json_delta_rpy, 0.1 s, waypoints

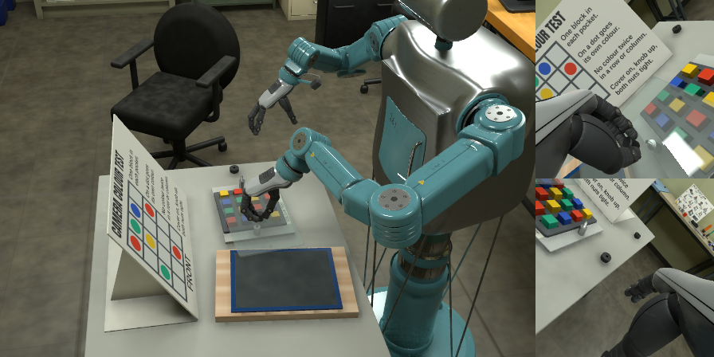R 353 -323 77, -11 0 -99, 99 0 -11, 96, tips 15 -12 123, 21 106 124, 4 106 125. L 506 45 81, 0 0 -100, -99 17 0, 8, tips 16 -35 124, 24 -58 125, 6 -57 125. Base. Camera 837 1112 1024, -25 -76 -60, -95 30 2

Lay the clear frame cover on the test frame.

{"right": {"position": {"x": -0.2, "y": 0.1, "z": 0.2}, "rotation": {"roll": 0.0, "pitch": -0.1, "yaw": 0.0}, "thumb": {"thumb_x": 0.0, "thumb_y": 0.1, "thumb_z": 0.0}}, "left": {"position": {"x": -3.4, "y": -77.7, "z": 0.6}, "rotation": {"roll": 0.1, "pitch": 0.2, "yaw": -2.8}, "grip": 0.00, "thumb": {"thumb_x": 0.8, "thumb_y": -10.2, "thumb_z": -3.4}, "index": {"index_x": -1.2, "index_y": 5.5, "index_z": -1.9}, "middle": {"middle_x": -0.3, "middle_y": 5.6, "middle_z": -2.6}}, "base": {"forward": 0.1, "left": -0.6, "turn_left": 0.0}}
